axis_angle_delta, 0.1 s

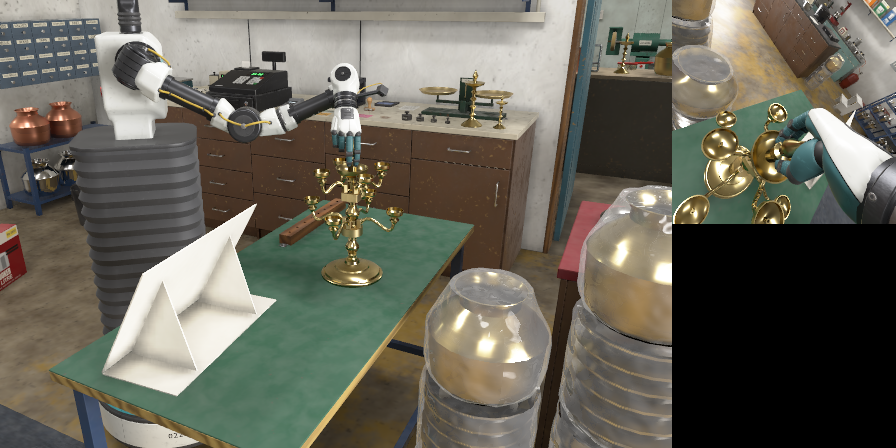R 563 -445 337, 0 0 -100, -18 -98 0, 19, tips 10 28 124, 23 62 125, 5 63 124, -10 43 56, -22 42 51. Base. Camera 199 -1879 740, 20 91 -37, 98 -22 -1

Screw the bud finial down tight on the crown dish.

position: 0.0 0.0 0.0; rotation: 0.19 -0.03 -0.98 0.4; gripper: 0.2; thumb: 1.8 4.5 -2.4; index: -0.3 -2.4 -1.0; middle: 0.0 -1.9 -0.9; ring: 0.0 -0.1 0.0; little: 0.0 0.0 0.0
base: 0.0 0.0 0.0
